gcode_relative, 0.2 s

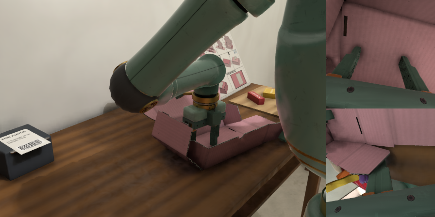R 276 -94 20, -11 73 -68, 10 -67 -74, 0. L 350 131 15, 0 0 -100, 15 -99 0, 69. Base. Camera -317 619 463, 81 -44 -38, -48 -88 0

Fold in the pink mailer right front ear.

T1 G91 G1 X4.5 Y-1.1 Z0.3 A0.0 B0.0 C0.0 S0.3
T2 G91 G1 X0.0 Y0.0 Z0.0 A0.0 B0.0 C0.0 S69.6
